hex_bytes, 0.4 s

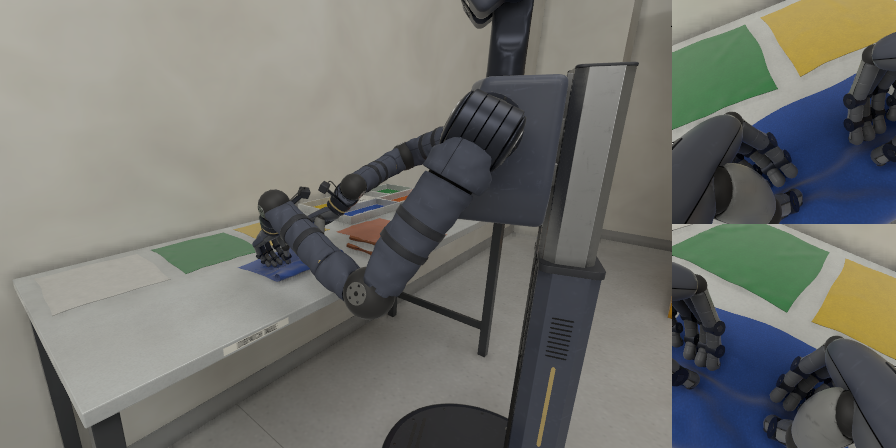R -78 382 1019, -18 93 -33, -78 7 62, 11, tips 16 33 125, 21 59 125, 4 59 125, -12 61 122, -28 62 109. L -141 385 950, 31 93 21, 69 -7 -73, 10, tips 15 -35 124, 21 -60 125, 4 -60 126, -12 -60 122, -28 -62 109. Base. Camera 1211, 0 29 96, 100 0 0

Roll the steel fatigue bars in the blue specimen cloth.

80877F8157E080D80BC8F7F67D180280081F80080081F8008008278007FF82080080587C80781D7FA80ABBC7FC8587F98007E18008007D38008007DF8007FC7CA801800800800
